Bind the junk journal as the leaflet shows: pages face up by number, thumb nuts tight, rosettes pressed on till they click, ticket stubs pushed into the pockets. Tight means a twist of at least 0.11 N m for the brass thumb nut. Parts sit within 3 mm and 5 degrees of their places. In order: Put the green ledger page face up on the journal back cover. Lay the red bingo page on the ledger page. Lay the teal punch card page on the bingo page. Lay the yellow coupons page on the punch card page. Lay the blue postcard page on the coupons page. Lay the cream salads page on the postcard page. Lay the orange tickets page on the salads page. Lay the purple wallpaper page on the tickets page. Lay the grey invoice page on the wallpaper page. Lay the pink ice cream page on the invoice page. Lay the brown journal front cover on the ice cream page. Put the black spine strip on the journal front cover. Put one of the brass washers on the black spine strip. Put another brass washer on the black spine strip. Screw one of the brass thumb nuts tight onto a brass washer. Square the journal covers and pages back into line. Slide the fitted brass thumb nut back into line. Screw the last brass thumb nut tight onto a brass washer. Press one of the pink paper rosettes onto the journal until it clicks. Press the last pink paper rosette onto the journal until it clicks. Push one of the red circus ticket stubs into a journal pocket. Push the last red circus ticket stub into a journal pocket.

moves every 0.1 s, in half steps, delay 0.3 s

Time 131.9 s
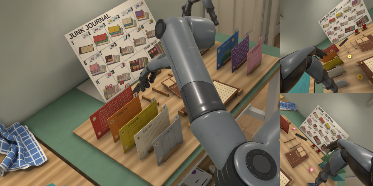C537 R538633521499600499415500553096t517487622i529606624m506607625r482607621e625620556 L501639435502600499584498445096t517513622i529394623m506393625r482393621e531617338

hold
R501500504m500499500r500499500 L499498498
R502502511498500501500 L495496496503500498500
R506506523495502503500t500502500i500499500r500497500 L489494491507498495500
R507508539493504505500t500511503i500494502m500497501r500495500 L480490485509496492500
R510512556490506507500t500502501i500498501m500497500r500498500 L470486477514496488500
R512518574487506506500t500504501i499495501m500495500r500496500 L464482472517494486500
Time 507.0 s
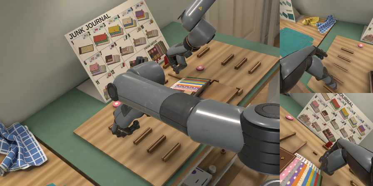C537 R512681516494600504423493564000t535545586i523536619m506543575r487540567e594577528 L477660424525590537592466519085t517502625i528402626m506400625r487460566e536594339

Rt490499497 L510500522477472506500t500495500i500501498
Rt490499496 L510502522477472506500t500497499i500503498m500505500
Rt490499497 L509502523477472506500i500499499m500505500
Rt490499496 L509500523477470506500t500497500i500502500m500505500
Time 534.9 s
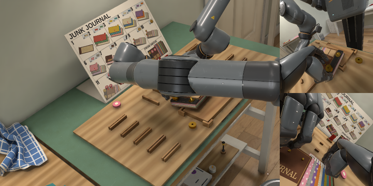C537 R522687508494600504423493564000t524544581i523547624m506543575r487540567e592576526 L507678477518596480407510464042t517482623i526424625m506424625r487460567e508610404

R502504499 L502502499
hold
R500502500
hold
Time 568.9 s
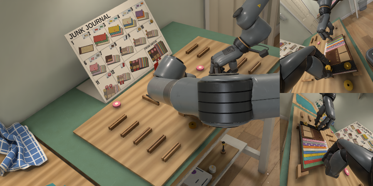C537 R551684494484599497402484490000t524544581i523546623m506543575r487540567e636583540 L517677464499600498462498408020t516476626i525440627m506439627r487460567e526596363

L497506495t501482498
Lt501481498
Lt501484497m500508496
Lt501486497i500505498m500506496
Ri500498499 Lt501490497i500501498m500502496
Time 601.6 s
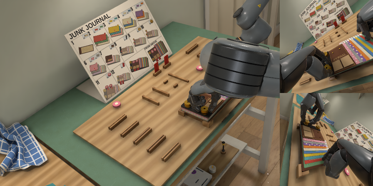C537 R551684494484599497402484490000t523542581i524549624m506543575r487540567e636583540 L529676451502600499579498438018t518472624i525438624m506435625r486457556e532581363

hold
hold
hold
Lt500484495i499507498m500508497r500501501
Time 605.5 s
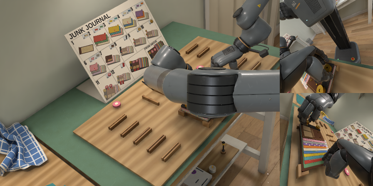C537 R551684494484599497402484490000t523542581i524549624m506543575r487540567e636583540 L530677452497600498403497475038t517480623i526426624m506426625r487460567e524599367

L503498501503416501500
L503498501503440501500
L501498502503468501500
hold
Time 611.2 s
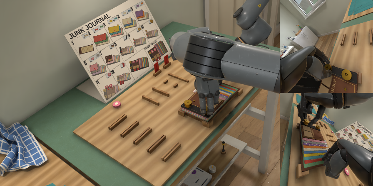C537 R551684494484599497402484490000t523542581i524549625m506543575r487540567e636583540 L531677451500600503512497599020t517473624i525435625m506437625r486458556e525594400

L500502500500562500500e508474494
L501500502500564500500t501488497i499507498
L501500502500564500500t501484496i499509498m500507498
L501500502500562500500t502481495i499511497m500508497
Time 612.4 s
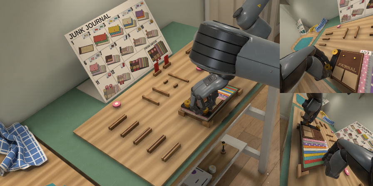C537 R551684494484599497402484490000t523542581i524549624m506543575r487540567e636583540 L530677450502600500600498507020t516472624i525435625m506436625r486458556e528582384

L501502502500562500500t502492498i499506498m500504498
L503500501500562500500m500504499r500500501e514500435
L502500499502558499500t502489498m500505499
L500500500502548499500t502485497i499509498m500507498
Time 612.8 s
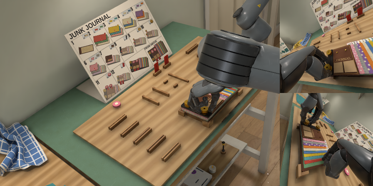C537 R551684494484599497402484490000t523542581i524549624m506543575r487540567e636583540 L529677450502600499592498461020t516472624i525435625m506436625r486458556e529582371

L500500500500538500500t502483495i499510497m500508497
L501500502500528500500t502484496
L501500502500518500500t502486497i499508498m500506498r500500499
Lt502488497
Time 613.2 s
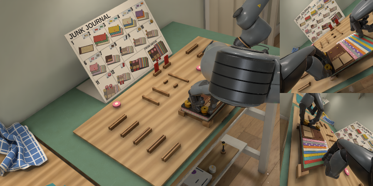C537 R551684494484599497402484490000t523542581i524549624m506543575r487540567e636583540 L529677451502600499571498430020t516472624i525435625m506436625r486458557e532583360

Lt502489497i499507498m500505498
Lt502490497i499506498
L500500500t502491498m500504498
Lt502492498i500504499m500503499r500500501
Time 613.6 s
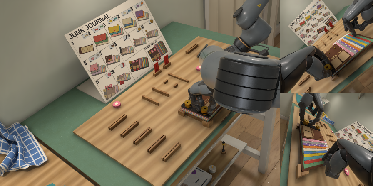C537 R551684494484599497402484490000t523542581i524549624m506543575r487540567e636583540 L529677451501600499565498424020t516473624i525435625m506436625r486458556e533583358

Lt501498499i500499499m500498499r500501505
Lt501505500i501494500m500492500r500503507
Lt501508500i501492500m500491500r500501506
Lr500500506
Lr500500504
hold
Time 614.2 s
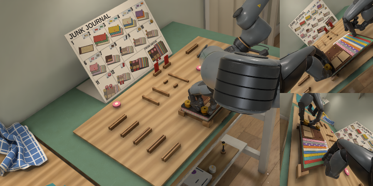C537 R551684494484599497402484490000t523542581i524549624m506543575r487540567e636583540 L529677451501600499565498424030t517476624i526430625m506430625r487460563e533583358

Ri500501500 Lm500499500
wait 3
L500500500500478500500
L498500501500452500500e487490545
L499502503499424498500
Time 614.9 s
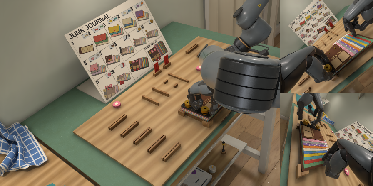C537 R551684494484599497402484490000t523542581i524549624m506543575r487540567e636583540 L529677451501600499565498424038t517480624i526426625m506426625r487460567e533583358

L499502503500404500500
L498500501500394500500e480496613
L498500501498392501500
L498500501498392501500
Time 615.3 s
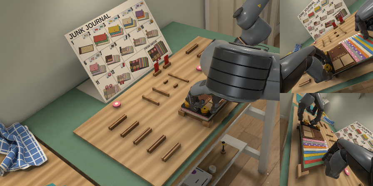C537 R551684494484599498402484490000t523542581i524549624m506543575r487540567e636583540 L530677450503600499591497458038t517480624i526426625m506426625r487460567e529582372

L500502500498392501500
L499502498500392500500e497528563
L499502498500394500500
L499500498499394498500
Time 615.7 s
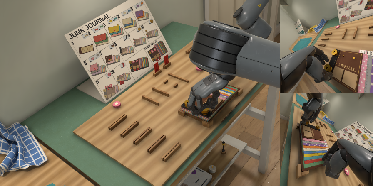C537 R551684494484599497402484490000t523542581i524549624m506543575r487540567e635583540 L530677450502600502593497537038t517480624i526426625m506426625r487460567e526585392

L499500498499394498500
L499502498500394500500
L499502498500394500500e488528493
L499500498502394499500
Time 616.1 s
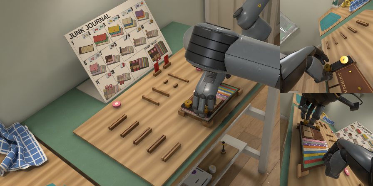C537 R551684494484599497402484490000t523542581i524549624m506543575r487540567e636583540 L531677451500600503538497593038t517480624i526426625m506426625r487460567e525592399

L499500498502394499500
L499502498500394500500
L499500498500394500500e492512442
L501500497502394499500
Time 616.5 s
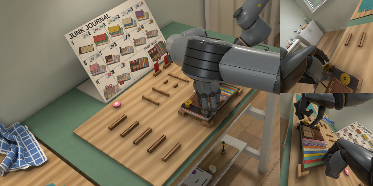C537 R551684494484599497402484490000t523542581i524549624m506543575r487540567e635583540 L531677452498600502459497591038t517480624i526426625m506426625r487460567e522598396

L501502497503394501500
L501502497503394501500
L502500499502394499500e514492408
L502500499502392499500
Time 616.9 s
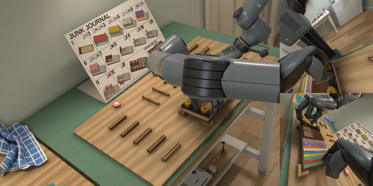C537 R551684494484599497402484490000t523542581i524549624m506543575r487540567e636583540 L531677452497600500406497534038t517480624i526426625m506426625r487460567e521601382

L503500501503392501500
L502500499503394501500
L500498500503398501500
L501498502503416501500
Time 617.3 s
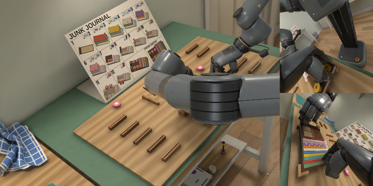C537 R551684494484599497402484490000t523542581i524549624m506543575r487540567e636583540 L530677452498600497410497456038t517480624i526426625m506426625r487460567e525599362

L504498502503440501500e523476470
L503500501501468502500
L501500502501490502500
hold
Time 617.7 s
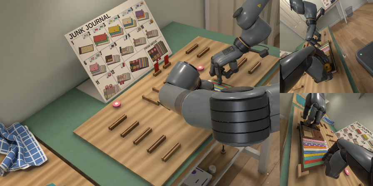C537 R551684494484599497402484490000t523542581i524549624m506543575r487540567e636583540 L529677452500600497459497409038t517480624i526426625m506426625r487460567e531595351

hold
Lt500497500i500503500m500503500
Lt500491500i499509500m500509500
Lt500497500i500501500m500501500
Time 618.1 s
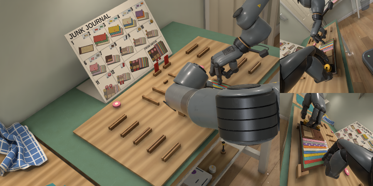C537 R551684494484599497402484490000t523542581i524549624m506543575r487540567e636583540 L529677452500600498467498406037t517480624i526427625m506427625r487460567e532594350

Lt501491498i500504499m500504498r500500499
Lt500497500i500504500m500504500r500500501
Lt500497500m500505500r500500501
Li500504501m500504501r500500501
Li500501500m500501500
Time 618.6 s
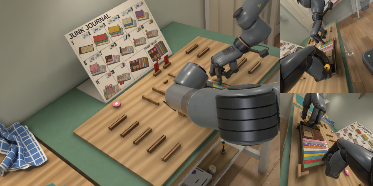C537 R551684494484599497402484490000t523542581i524549624m506543575r487540567e636583540 L529677452500600498467498406026t517474623i525432624m506431624r487460566e532594350

Lt500492498i500504498m500504498r500500498
Lt500498500i500501500m500502500r500500499
Lt500495499i500503499m500503499
Lt501488497i500506499m500506498r500500498
Lt502480494i499510497m500510496r500500497
Lt502479494
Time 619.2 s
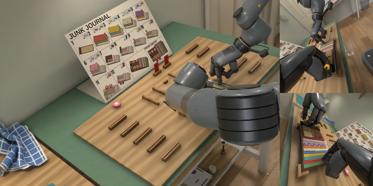C537 R551684494484599497402484490000t523542581i524549624m506543575r487540567e636583540 L529677452500600498467498406021t517473624i525437625m506435625r487460566e532594350

Lr500500497
Lr500500497
Lm500510496
Lt500497500i500501500m500501500r500500505
Lt501490498i500504499m500505499r500500504
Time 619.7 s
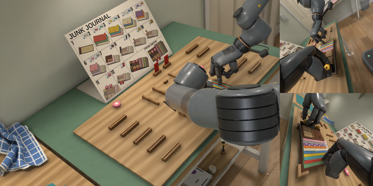C537 R551684494484599497402484490000t523542581i524549624m506543575r487540567e636583540 L529677452500600498467498406019t517472624i525438624m506435625r487460561e532594350

Lt501483495i499507498m500508497r500499500
L497502499500508500500t500496500i500499500m500502500r500500502
L497502499500518500500t500492498i500502499m500503498r500500502
L499500498500530500500t500487497i500505499m500506498r500500499
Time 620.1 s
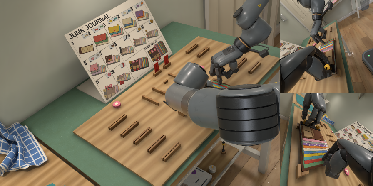C537 R551684494484599497402484490000t523542581i524549624m506543575r487540567e636583540 L529677452500600498467498406020t517473624i525438625m506435625r487460564e532594350

L500502500500540500500t500485496i499507498m500508497
L500502500500550500500t500485496
L498502501500558500500r500500497
L498502501498562501500t501486496m500507497
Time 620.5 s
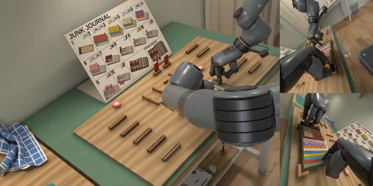C537 R551684494484599497402484490000t523542581i524549624m506543575r487540567e636583540 L529677452499600498444498417019t517472624i525437625m506435625r487459563e530596353

L498502501498564501500r500500497
L498500501499564498500t500487497m500507498r500500497
L498500501499564498500t500486496
L498500501500564500500t500485496r500499498e485502556
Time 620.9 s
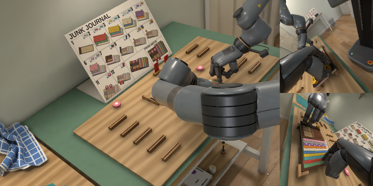C537 R551684494484599498402484490000t523542581i524549624m506543575r487540567e636583540 L530677452498600499416497446019t518472624i525437625m506435625r487459561e525599361

L498500501498562501500
L501500502498562501500t500486496r500499499
L501502502498564501500r500499499
L499502503500564500500t500487497i500505499r500499499
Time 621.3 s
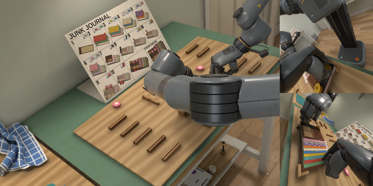C537 R551684494484599498402484490000t523542581i524549624m506543575r487540567e636583540 L530677452498600500400498491019t518472624i525437625m506435625r487459558e522601373

L499500503500564500500
L499500503499564503500
L501502502499564503500e504490548
L501502502498564501500t500488497m500506498
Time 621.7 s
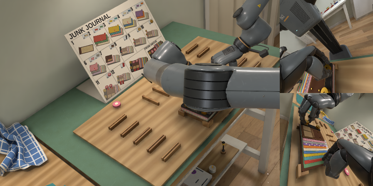C537 R551684494484599498402484490000t523542581i524549624m506543575r487540567e636583540 L530677452498600501410498543019t518472624i525437625m506435625r486457557e521601384

L502502503498564501500t500490498i500504499m500505498
L502502503500564500500t499491498i500503499
L501502502500564500500m500504498
L501502502498564501500t499492498r500500501
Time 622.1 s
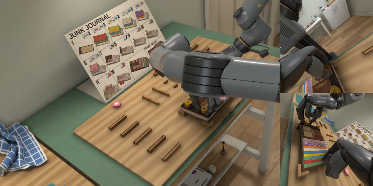C537 R551684494484599497402484490000t523542581i524549624m506543575r487540567e636583540 L531677452498600502435498576019t518472624i525437625m506435625r486457557e522600393

L502500503499564503500e510480525
L502500503500564500500t499490498i500504499m500505499
L501502502500564500500t499488497m500506498
L503502501500564500500i500505499r500500499
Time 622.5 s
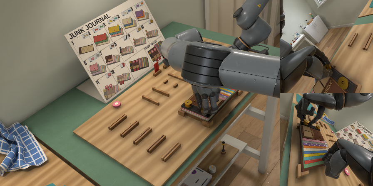C537 R551684494484599497402484490000t523542581i524549624m506543575r487540567e636583540 L531677451499600502477498597020t518472624i525437625m506435625r486457557e523597398

L503502501501564502500
L503500501500564500500
L503500501500564500500t499489497e508474497
L503500501500564500500t499490497
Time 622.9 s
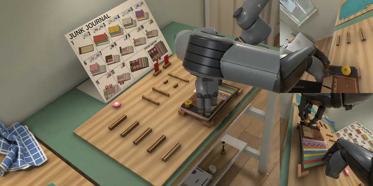C537 R551684494484599497402484490000t523542581i524549624m506543575r487540567e636583540 L531677451500600503524497597019t518472624i525437625m506435625r486457557e525593399

L502500499500564500500i500504499
L502500499500564500500m500505499
L502500499501564502500t499489497i500505498m500506498
L502500499501564502500t500487497
